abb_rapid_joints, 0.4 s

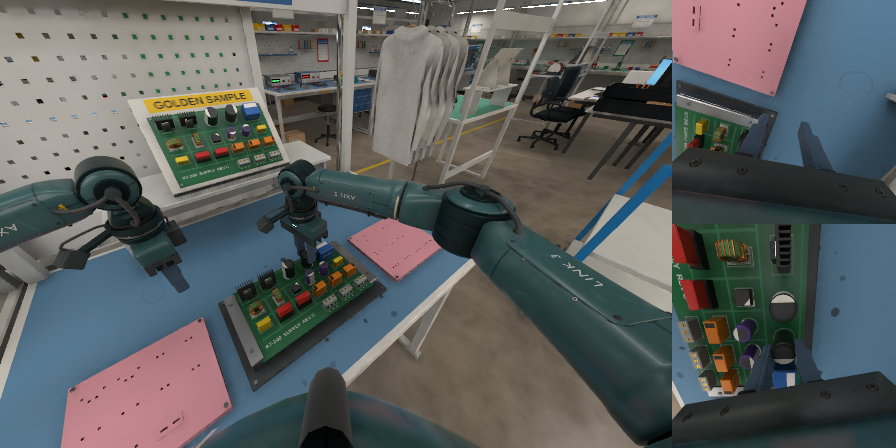R joints 84 -2 -89 60 -95 88 -75, 510 61 66, -2 1 -100, 67 74 -1, 28. L joints 79 68 -74 116 -91 97 1, 400 300 122, 0 0 -100, 73 68 0, 40. Torso joints 397. Base. Camera 115 -2 480, 78 -2 -63, -3 -100 0
T_ROB_R: MoveAbsJ [84.2,-2.1,-89.0,60.5,-94.6,88.3,-75.1], vmax, fine, tool0;
T_ROB_R: g_MoveTo 28.1;
T_ROB_L: MoveAbsJ [78.6,67.5,-73.7,116.2,-91.5,96.8,0.6], vmax, fine, tool0;
T_ROB_L: g_MoveTo 40.1;
Set_torso [396.8];
Set_base [0.0,0.0,0.0];

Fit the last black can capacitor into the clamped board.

T_ROB_R: MoveAbsJ [84.2,-2.9,-89.3,59.4,-94.8,88.5,-75.8], vmax, fine, tool0;
T_ROB_R: g_MoveTo 0.2;
